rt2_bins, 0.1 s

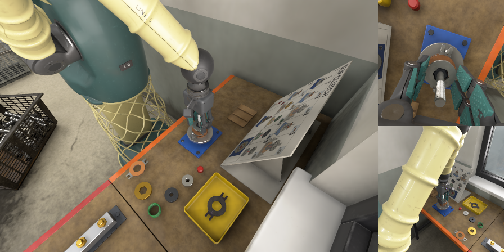R 600 22 99, 0 0 -100, -100 -3 0, 49. Base. Camera 874 -261 588, -47 40 -79, 71 70 -7

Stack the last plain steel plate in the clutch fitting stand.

0 128 128 126 128 128 128 156 128 128 128
